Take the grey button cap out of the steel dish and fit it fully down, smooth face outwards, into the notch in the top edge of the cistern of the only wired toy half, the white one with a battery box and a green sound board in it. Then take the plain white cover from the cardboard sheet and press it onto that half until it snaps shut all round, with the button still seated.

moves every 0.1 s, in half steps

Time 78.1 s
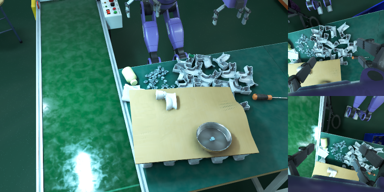C552 R499714552500600500597500523128e427681585 L603714538500600500597500523128e659667600

hold
R500506500e500508497 L500506500e505522490
R500518500e502528490 L500520500e511560476
R500534497e502548485 L500538497e514592465
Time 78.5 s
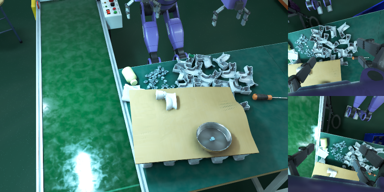C552 R499717552500600500597500523128e427683584 L603717538500600500597500523128e660673598

R502548496e499556484 L502550496e512606462
R500554497e499556487 L500554497e509602465
R500546500e499552490 L500546500503500500500e506586471
R499540501e499548490 L500540500e501576475
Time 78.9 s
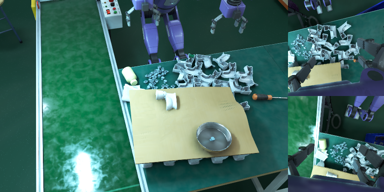C552 R499728552500600500597500523128e426695582 L604728537500600501597500523128e662694590

R500534500e502544490 L500534500500500500500e502566479
R500536500e502546487 L500536500e501570477
R501532501e502544487 L500534500e500564479
R499530501e503540489 L499530501e501548486
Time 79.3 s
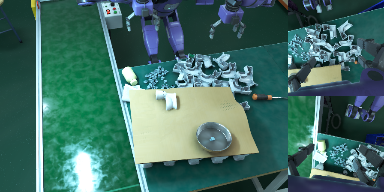C552 R499736552500600500597500523128e426705580 L604736537500600500597500523128e663709586

R499520501e504546483 L500520503e500534492
Re507542478 Le500520494
hold
L499498501
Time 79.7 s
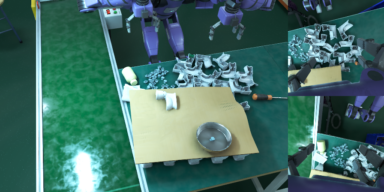C552 R499737552500600500597500523128e427713576 L604737537500600500597500523128e663714584

L500500503
hold
R501502499500502500460
R505502493499510501460
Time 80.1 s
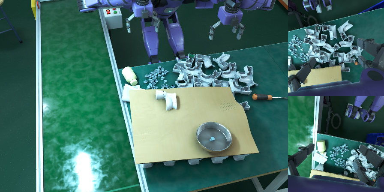C552 R499737552500600500598500522128e427713576 L604737538500600501597500523128e663714584

R511502482497520500460
R519506464494538500500
R528508450492556500460e527510456
R534508442490564498460e530500459
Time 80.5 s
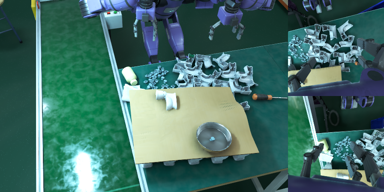C552 R503738545499600496600501494082e431715568 L603737538500600501597500523128e663714584

R535506438489568497460e531492463
R535506438487570498462e531486466
R535506438487570498500e533484468
R535508438487568495500e533492468
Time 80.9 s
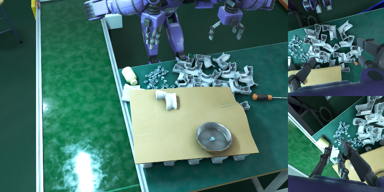C552 R511740532496599489584497445025e439713560 L604737538500600501597500523128e663714584

R535508438488568490500e531494472
R534508436486568488500e526488479
R533506438485568487500
R535506438485568487500
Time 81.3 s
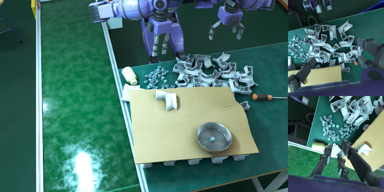C552 R519741516496598481539484409025e446711554 L604737538500600500597500523128e663713584

R534508436487568485500
R534508436485568484500
R535508438487568482500
R535508438487566480500e535502476
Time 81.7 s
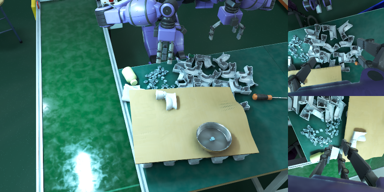C552 R527743503496596474487474404025e454713547 L604737538500600500597500523128e663713584

R535508438487566477500e529500482
R533506438487566474500
R534506436487564474500
R535508438487564474500
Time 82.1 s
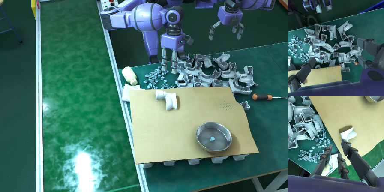C552 R534744491499595468444473422025e461714543 L604737538500600500597500523128e663713584

R535508438489564473500
R534508436490564471500
R534508436491564470500
R535508438492562467500
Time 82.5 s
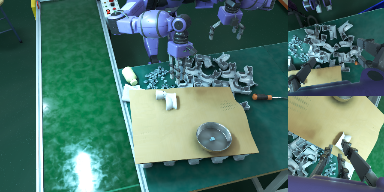C552 R542746475501592461407487465025e470717538 L604737538500600500597500523128e663713584

R535506438492560464500
R534506436493560463500e532510487
R534508436493562463500
R535506438493560463500
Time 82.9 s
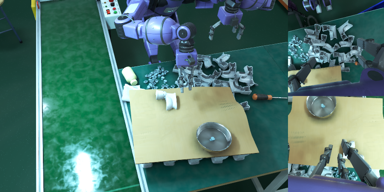C552 R550748462506589455401513511025e479719535 L604737538500600501597500523128e663714584

R535506438496560463500
R534506436499558460500
R535508438499558457500
R535508438501558456500
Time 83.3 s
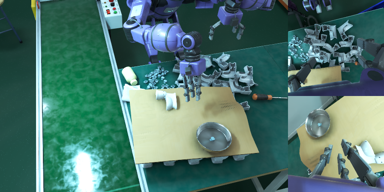C552 R558749448512587451424539551025e489722532 L604737538500600501597500523128e663714584

R534508436502556458500
R534506439502554458500
R532504443500552459500
R523504454499540469500
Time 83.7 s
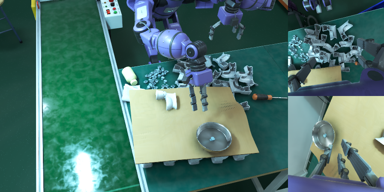C552 R565751436517583448463555575025e502724530 L604737538500600501597500523128e663714584

R516502470498526480500
R508500485499512490500
R502500496499504496500
hold
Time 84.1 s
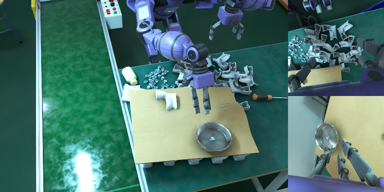C552 R567751433518582446474557578025e506725530 L604737538500600501597500523128e663714584

R499502499500500500500
hold
R500500500
hold
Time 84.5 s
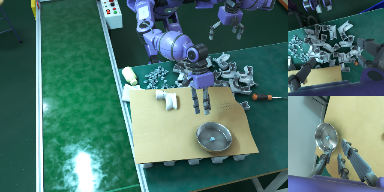C552 R567751433518582446474557578025e506725530 L604737538500600501597500523128e663714584

hold
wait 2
R502506496
R503514492501500501500
R506528486503500503500
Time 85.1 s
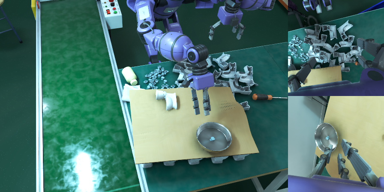C552 R567752432518582446473557578025e507725530 L603737538500600501597500523128e663714584

R508534482501500504500
R509538481501500504500
R508534479
R507530480501500501500
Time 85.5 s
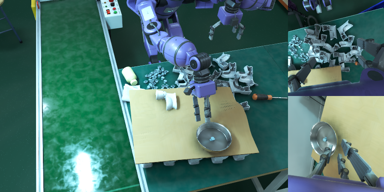C552 R569760428516584448472555579025e516726531 L604737538500600501597500523128e663714584

R504524483
R503516489
R502510493
R502506496
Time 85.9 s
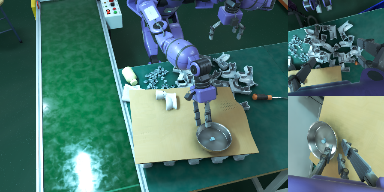C552 R569764425516584448472554579025e523726532 L604737538500600501597500523128e663714584

hold
hold
R500498500500500500475
hold
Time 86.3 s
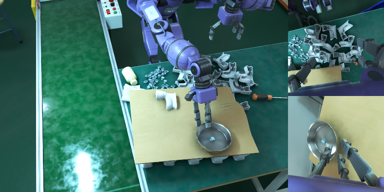C552 R569764425516584448472554579025e524726532 L604737538500600501597500523128e663714584

hold
hold
hold
hold
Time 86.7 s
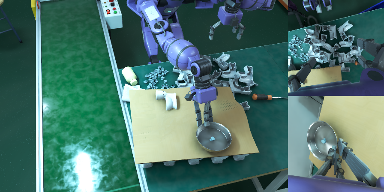C552 R570765425516584448472554579003e524726532 L604737538500600501597500523128e663714584

hold
hold
hold
hold
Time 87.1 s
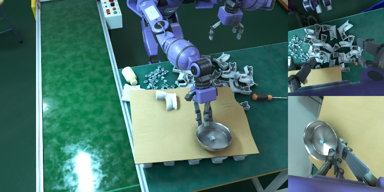C552 R569765425516584449472554579002e524726532 L604737538500600501597500523128e663714584

hold
R501496499
hold
hold
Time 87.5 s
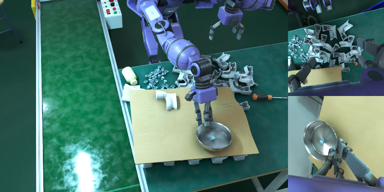C552 R570764425516584449472554579002e525726533 L604737538500600501597500523128e663714584

hold
R500492497
R501486499
R500476506
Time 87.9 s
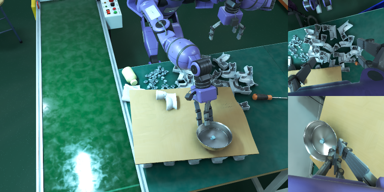C552 R570763425516584449472554580002e525725533 L604737538500600501597500523128e663714584

R495470515
R486468532
R482470552
R476472565 L499500501499500499500
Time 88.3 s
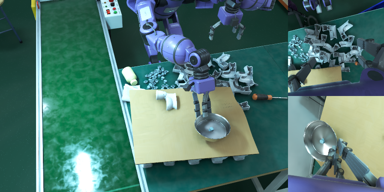C552 R567756434515584448472554579002e510726530 L604737538500600501597500523128e663714584

R476472571
R474474572
R469476569501502499500
R453480564501506499500
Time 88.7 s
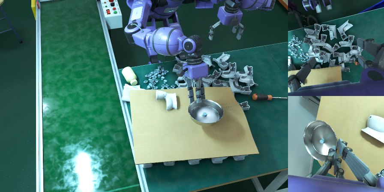C552 R560751449515584448473554579002e491727531 L603737538500600500597500523128e663714584

R436486561501510499500
R421492556504516499500
R411496551504518499500
R407496550504520499500e415494532
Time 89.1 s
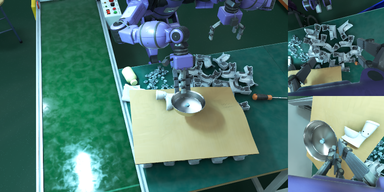C552 R543750461510585448483553583002e473727535 L603737538500600500597500523128e663714584

R407496550504520499500e421488535
R407496550504520499500 L500498500
R407494550504520499500
R406496551504520499500
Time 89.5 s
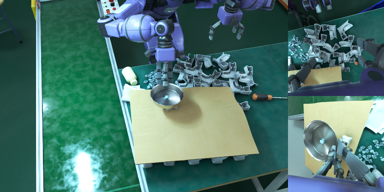C552 R523749472503586450496550586002e456725544 L603737538500600500597500523128e663713584

R407496550504520499500
R408498551504520499500
R408500551504520499500
R407504550503520500500
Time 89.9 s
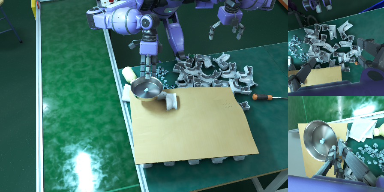C552 R503749483497588453510547588002e441722555 L603737538500600500597500523128e663714584

R407506550503520500500
R407508550503520500500
R407508550504520499500
R410508550504518499500
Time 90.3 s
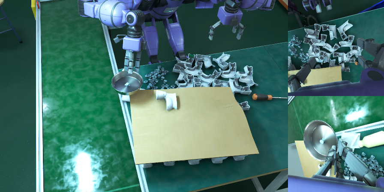C552 R483752494491590456523544587002e428716573 L603737538500600500597500523128e663714584

R410506550503518500500
R410506550503520500500
R410508550503520500500e476462590
R413516550503520500500e483466586
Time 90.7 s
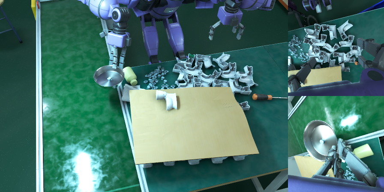C552 R466754503486591460534542584002e421707593 L603737538500600500597500523128e663714584

R416524547503518500500
R419536544504518502500
R422546545503518500500
R423550543503516500500
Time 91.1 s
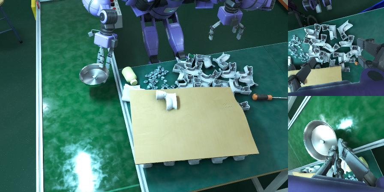C552 R448762513482592465545539580002e420700609 L603737538500600500597500523128e663714584

R424550542503516500500
R429552541501516501500e502488541
R438552535501514501500
R458550525501510501500
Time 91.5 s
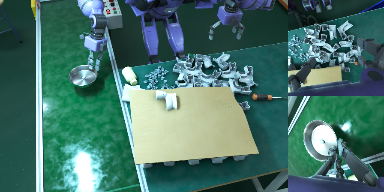C552 R431775522478593470555537575002e421696619 L603737538500600500597500523128e663713584

R475548514
R491548505
R497544503
R500532500
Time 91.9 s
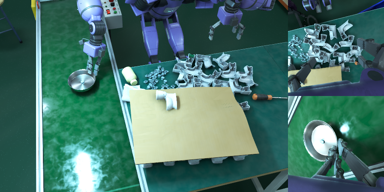C552 R429785523477593470555537574002e421696617 L603737538500600500597500523128e663713584

R500520500
R501510501
hold
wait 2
R500500500
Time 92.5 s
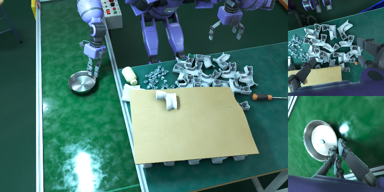C552 R429788523478593470556537574002e421696616 L603737538500600500597500523128e663713584

R500504500
R500508500
R500508500
R500508500
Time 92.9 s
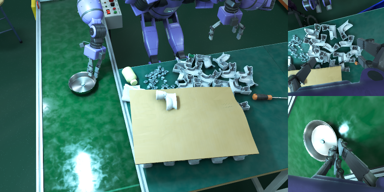C552 R429790523477593470555537574002e421697615 L603737538500600500597500523128e663713584

R501510501499502501500
R500512500e497508497
R499498499
hold
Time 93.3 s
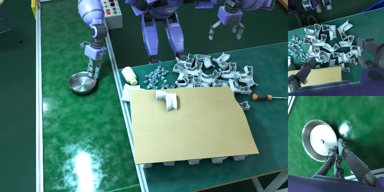C552 R429790524476592470556538574002e421697615 L604737538500600500597500523128e663714584

R499498499
hold
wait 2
R500500500500500500519
hold
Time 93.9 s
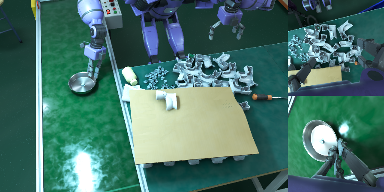C552 R429790523477593470556537574002e421697615 L603737538500600500597500523128e663714584

hold
hold
hold
hold
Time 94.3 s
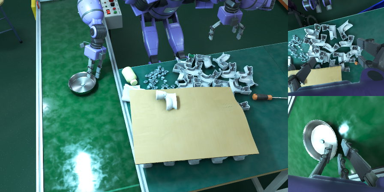C552 R429790523477593470556538574025e421697615 L603737538500600500597500523128e663714584

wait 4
R499502501
hold
hold
hold
R503492503
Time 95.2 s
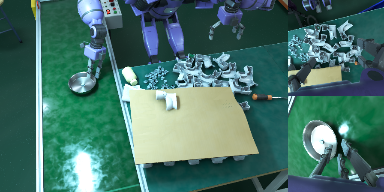C552 R429790523477593470556538574025e421697615 L603737538500600500597500523128e663714584

R505484506
R507470510500498500500
R505460509501498499500
R494464497509494495500
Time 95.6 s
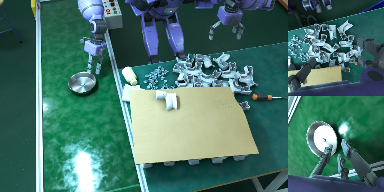C552 R430783525478593471555537575025e421696619 L604737538500600500597500523128e663714584

R481476482516488491500
R465490464523482487500
R451498452526478484500
R449504447528478483500
